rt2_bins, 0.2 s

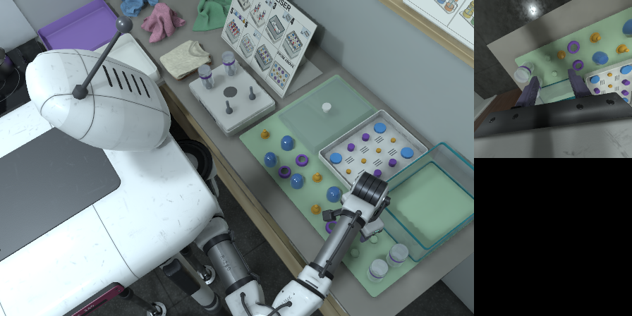R 540 -265 190, 0 0 -100, 15 99 0, 58. Base. Camera 175 -487 1261, 19 47 -86, 83 -55 -12

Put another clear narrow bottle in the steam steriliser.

0 129 90 121 128 128 128 121 128 128 128
